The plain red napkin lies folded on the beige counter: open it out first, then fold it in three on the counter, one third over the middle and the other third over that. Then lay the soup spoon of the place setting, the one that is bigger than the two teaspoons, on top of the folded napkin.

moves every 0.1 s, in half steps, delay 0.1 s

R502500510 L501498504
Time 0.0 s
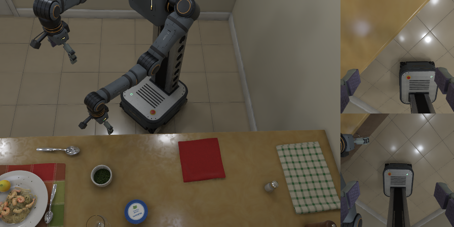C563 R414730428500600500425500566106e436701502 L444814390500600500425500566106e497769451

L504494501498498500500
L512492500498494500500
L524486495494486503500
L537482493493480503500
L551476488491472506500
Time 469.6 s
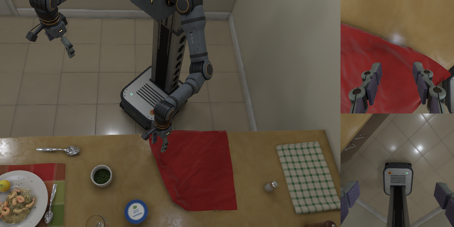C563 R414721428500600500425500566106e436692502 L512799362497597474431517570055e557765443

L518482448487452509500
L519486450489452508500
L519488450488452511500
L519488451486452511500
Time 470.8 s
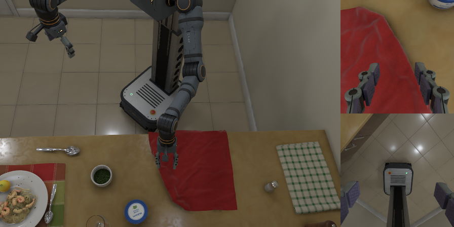C563 R414721428500600500425500566106e436692502 L521795338506590457400508501055e548759437

L520492453484454513500
L520492453484454513500
L518492458486458511500
L516494464486462511500
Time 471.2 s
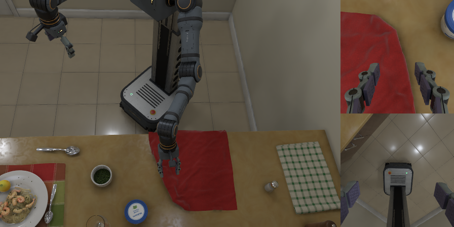C563 R414721428500600500425500566106e436692502 L524794330511587452403500477055e543756434

L513496473489470508500
L511496482491476506500
L506496489
hold
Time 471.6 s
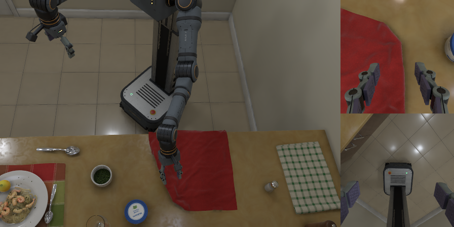C563 R414721428500600500425500566106e436692502 L526794324516585450409494460055e538753432

hold
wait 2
L501496506
hold
R502502510
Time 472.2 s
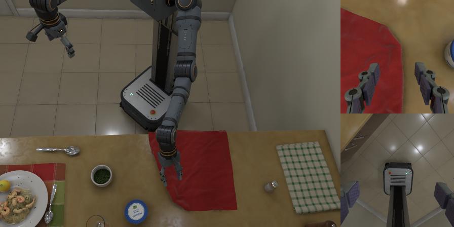C563 R414721428500600500425500566106e436692502 L526794323517584449410493457055e537752431

R502506510
R502510510e500510500 Le495504497
R502516510e500518500 L501494504e495510497
R502522510e500526500 Le495516495
R502528510e500532500 Le495520493
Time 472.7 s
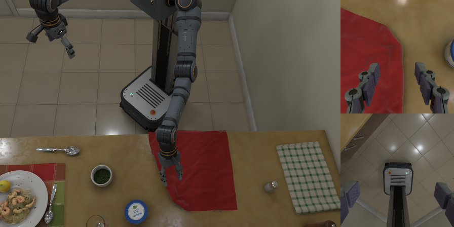C563 R414722428500600500425500566106e436692502 L526794323517584449410493457055e538753431

R502536510e500538500 Le497522493
R502542510e500544500 Le495526493
R502546510e500550500 Le494530491
R502552510e500554500 Le494532491
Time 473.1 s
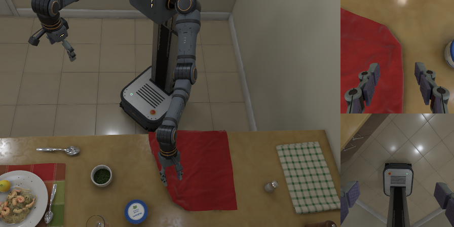C563 R414727428500600500425500566106e436697502 L526794323517584449410493457055e538756431

R502556510e500558500 Le494534491
R500558510e500560500 Le492536489
R500560510e500562500 Le492536489
R500562510e500564498 Le490534490
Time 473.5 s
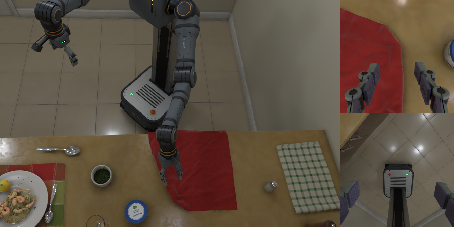C563 R414735428500600500425500566106e436705502 L526794323517584449410493457055e538762430

R502564510e500564498 Le490534490
R502566510e500564498 Le488534490
R502564510e500566498 Le488532488
R502564510e500566498 Le486532489
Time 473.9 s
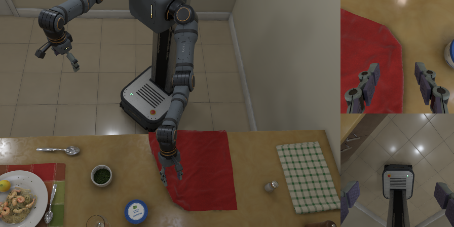C563 R414745428500600500425500566106e436714502 L526793323517584449410493457055e537768428

R502560510e500566498 Le486530489
R502558510e500564498 Le484528489
R502554510e500562498 Le484526489
R502552510e500558500 Le484522491
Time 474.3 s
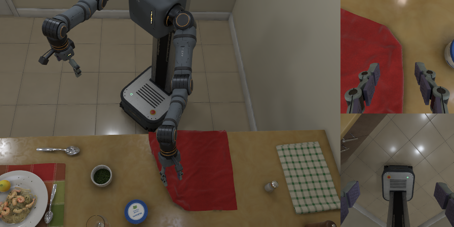C563 R414754428500600500425500566106e436724502 L526793323517584449410493457055e536773427

R502546510e500552500 Le484520491
R502542510e500544500 L501498506e487518494
R502534510e500538500 Le489514494
R502528510e500532500 Le491510496
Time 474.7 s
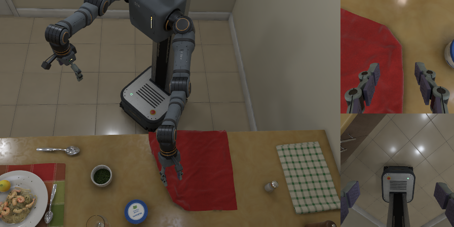C563 R414761428500600500425500566106e436732502 L526793323517584449410493457055e534777426

R502522510 L501498504
R502516508e500518498 Le491502498
hold
R502506508
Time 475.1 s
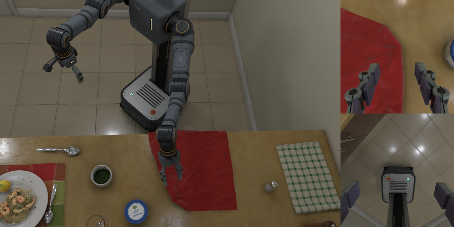C563 R414765428500600500425500566106e436735502 L526793323517584449410493457055e534778425

hold
hold
L500506502498500500493
L500514498498500498500
L500528492499500496500
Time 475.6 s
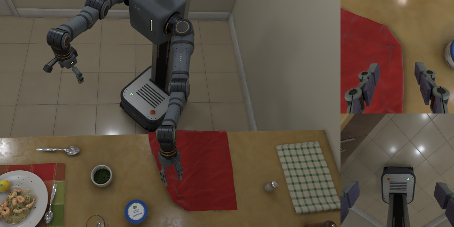C563 R414766428500600500425500566106e436736502 L526793323517584449410493457055e533778425

L501538485499502494500
L500550480499502494500
L500560478498502492500
L500566480498502492500
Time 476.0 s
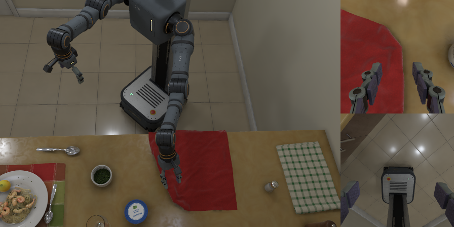C563 R414766428500600500425500566106e436736502 L527799321519584449410494458048e532779425

L501568482497502493500
L504564487
L504556491
L505546495
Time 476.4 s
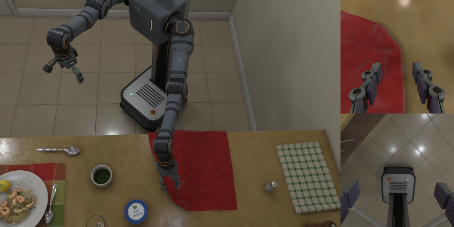C563 R414766428500600500425500566106e436736502 L527809317522583448409498459048e530778425

L504534499
L500520502
L501510506500500500500
L499502506
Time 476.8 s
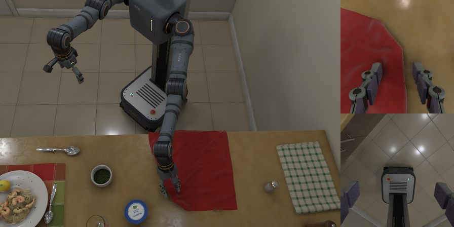C563 R414766428500600500425500566106e436736502 L527816316522582447409498459048e530779426

hold
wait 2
L501496506
L501496506500500500460
L501496506500500500460
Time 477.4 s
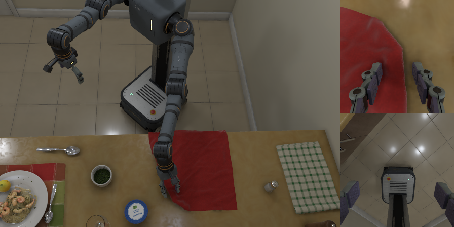C563 R414766428500600500425500566106e436736502 L527816316522582447409498459048e530779425

L501496506500500500460
L501496506500500500462
hold
hold
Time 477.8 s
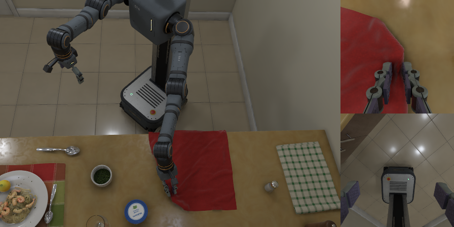C563 R414766428500600500425500566106e436736502 L527816315522582448409498459009e530778425

hold
hold
hold
hold
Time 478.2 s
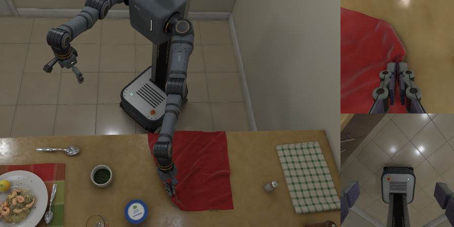C563 R414766428500600500425500566106e436736502 L527816315522582448409498459004e530778425

hold
hold
hold
L500496508
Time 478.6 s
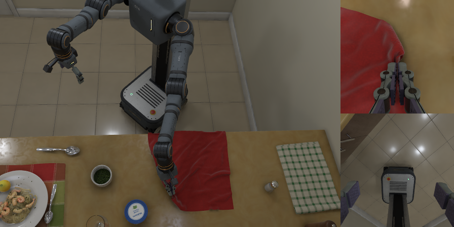C563 R414766428500600500425500566106e436736502 L527816315522582448409498459001e530778425

hold
hold
hold
L502498508
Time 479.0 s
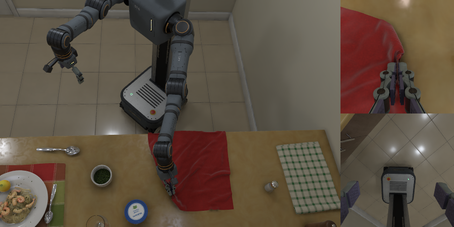C563 R414766428500600500425500566106e436736502 L527816316522582448409498459000e530779425

hold
hold
hold
L501494506
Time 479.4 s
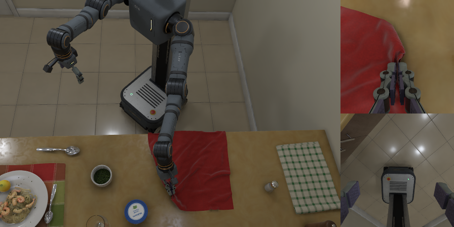C563 R414766428500600500425500566106e436736502 L527816316522582448409498459004e530779426

L503488507
L506480509
L511466512
L515454515
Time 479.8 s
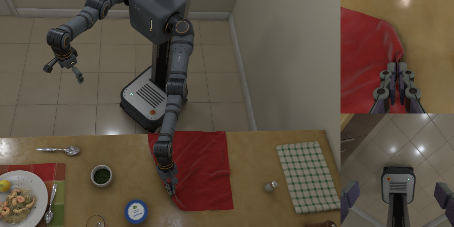C563 R414766428500600500425500566106e436736502 L527815316522582448409498459001e531780426

L520442521
L525436524
L530434527
L532434528501500504500
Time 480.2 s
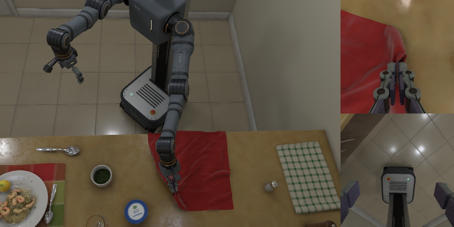C563 R414766428500600500425500566106e436736502 L530808318522582447409498459002e533781426

L534436530503500506500
L537438534503500507500
L539440535505498507500
L542442537505498507500
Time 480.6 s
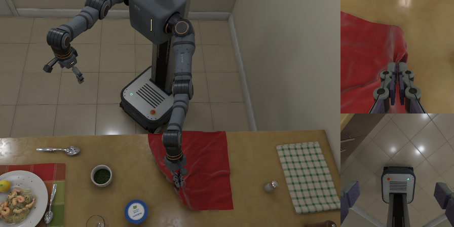C563 R414766428500600500425500566106e436736502 L535799322520583448409496459005e539782426

L546446540505498507500
L549448542505498507500
L546454540505498507500
L544458536505498507500
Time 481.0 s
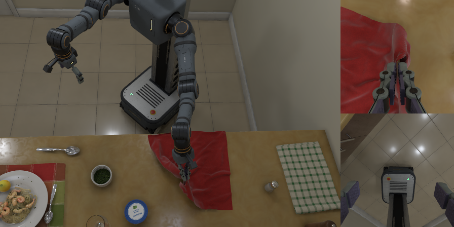C563 R414766428500600500425500566106e436736502 L541791327517585450409494458004e546781426

L537468532
L529476525503500506500
L520486519
L510490510
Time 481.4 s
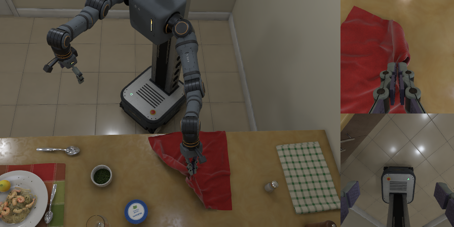C563 R414766428500600500425500566106e436736502 L547786331515587452410492457003e552780427

hold
hold
hold
hold
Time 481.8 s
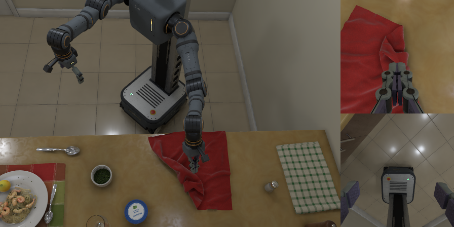C563 R414766428500600500425500566106e436736502 L548785332514587453410491457000e553779427

hold
hold
L501498504
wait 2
L500498502500498500540
L498500502498496502540
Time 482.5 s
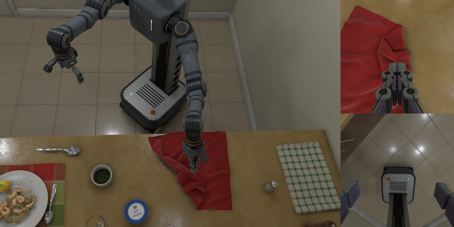C563 R414766428500600500425500566106e436736502 L548785332514587453410491457000e553779427

L498504500497490505540
L496508499496484509540
L495512497494478513540
L495516495493470518540
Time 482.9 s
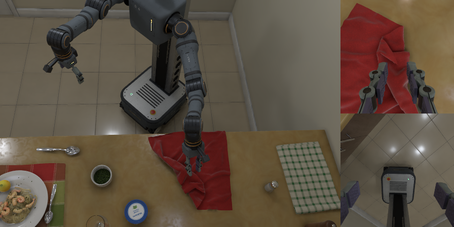C563 R414766428500600500425500566106e436736502 L548786331514587452413488453037e553779427

L493518495492466522500
L493520493492462522500
L493522493492462524500
L495522493492460524500
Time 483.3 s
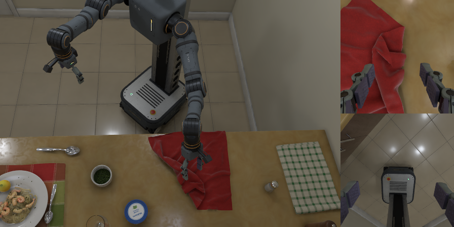C563 R414766428500600500425500566106e436736502 L547789330513587452424478439070e553780427

L493522493492460524500
L493522493490460524500
L492520491490460524500
L492520491490460524500
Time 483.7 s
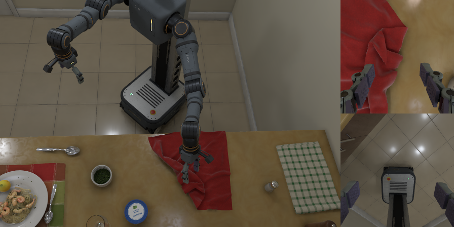C563 R414766428500600500425500566106e436736502 L546793328513586451442467426070e552781427

L492520491492460524500
L493522493492462524500
L493522493492462522500
L495520493492464522500
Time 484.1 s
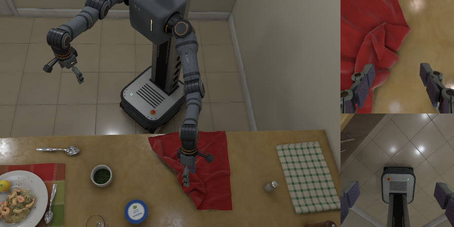C563 R414766428500600500425500566106e436736502 L545796326512586450463457418070e551783427

L495516493494468520500
L495512495493474516500
L496508499496480511500
L498504500
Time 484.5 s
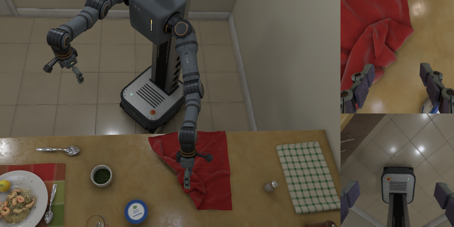C563 R414766428500600500425500566106e436736502 L544799325512585449481452414070e551783427

hold
L500498502498498502500
hold
hold
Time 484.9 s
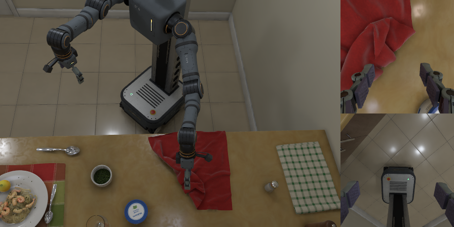C563 R414766428500600500425500566106e436736502 L544800324512585449486451414070e550784427

hold
L499500504496500503460
L496504501493498505460
L495512497487498509460
L497516494484496511460
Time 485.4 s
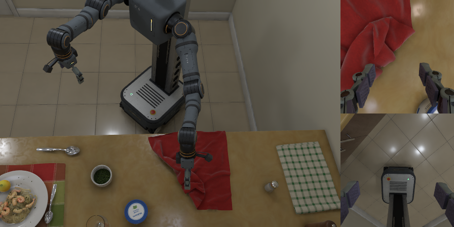C563 R414766428500600500425500566106e436736502 L544800324511585448487449415062e551784428

L497512494486498511460
L498506498489498508467
hold
hold
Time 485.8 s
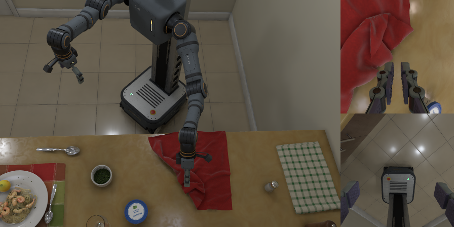C563 R414766428500600500425500566106e436736502 L543803323508581442491443418004e555787430

hold
L501498504
hold
hold
L498508498491498506500
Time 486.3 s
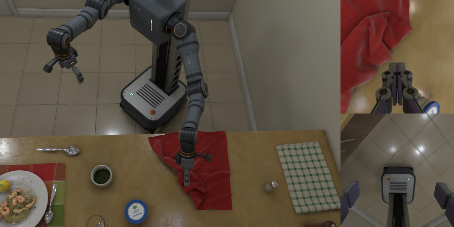C563 R414766428500600500425500566106e436736502 L543803323507581441491442419000e556787430

L495516493482496514500
L494526489473494519500
L493528487472494524500
L494526489472496524500
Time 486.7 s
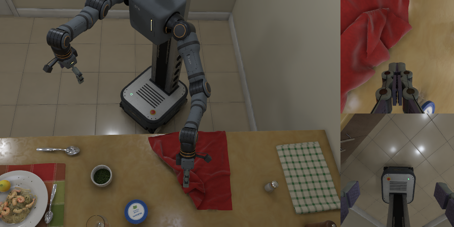C563 R414766428500600500425500566106e436736502 L542806321504576435497435424000e560789432

L492524491476496521500
L493518493479496516500
L493514495484498513500
hold
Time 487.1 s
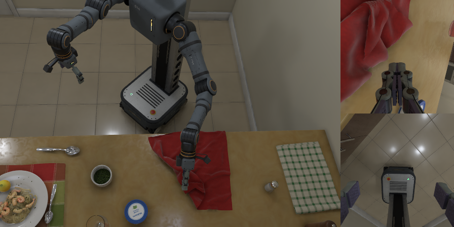C563 R414766428500600500425500566106e436736502 L541810319498567426506426433000e567792436

L498502500495500505500
hold
L501496504
hold
hold
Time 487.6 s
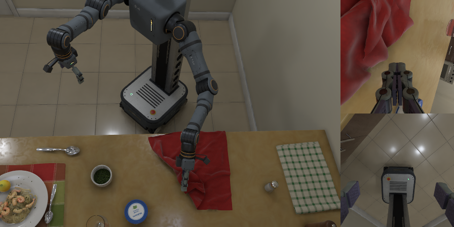C563 R414766428500600500425500566106e436736502 L541811319497565424508424435000e569792437

L501500504
L501504504
L503510504
L503516506
L503520506
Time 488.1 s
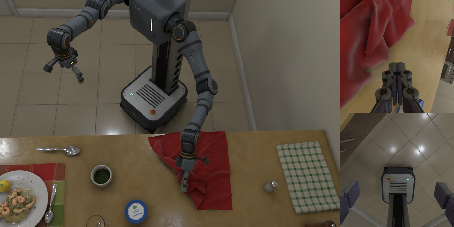C563 R414766428500600500425500566106e436736502 L541812319497565424508424435000e569793437

L503522506
L503522506
L503520506
L503516506
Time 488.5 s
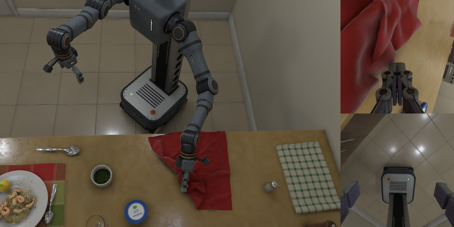C563 R414766428500600500425500566106e436736502 L541816319497565424508424435000e570793438

L501512506
L501506506
hold
hold
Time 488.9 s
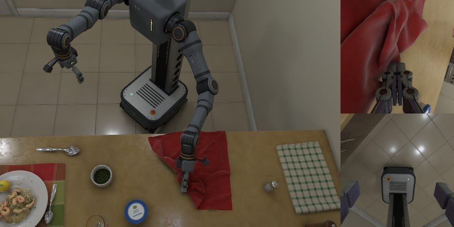C563 R414766428500600500425500566106e436736502 L542818319497565424508424435000e570794439

L501498504
hold
hold
L501498504
L501500504
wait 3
L501500504
hold
L501502504
hold
